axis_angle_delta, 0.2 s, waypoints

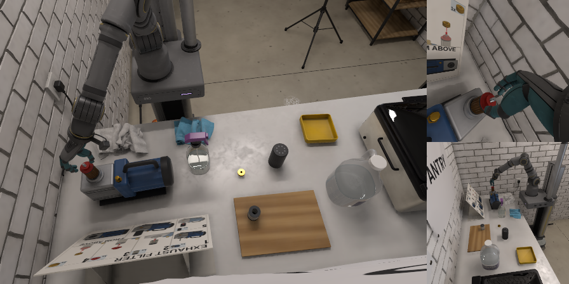R 490 -220 227, 0 0 -100, 39 -92 0, 37, tips 13 15 105, 18 65 105, 4 64 105. Base. Camera 879 139 923, -51 6 -86, 14 99 -2

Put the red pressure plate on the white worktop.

position: -0.1 0.0 -1.1; rotation: -0.17 -0.93 -0.34 0.1; gripper: 2.8; thumb: 0.0 0.5 0.0; index: 0.0 -0.5 -0.1; middle: 0.0 -0.4 -0.1
base: 0.0 0.0 0.0
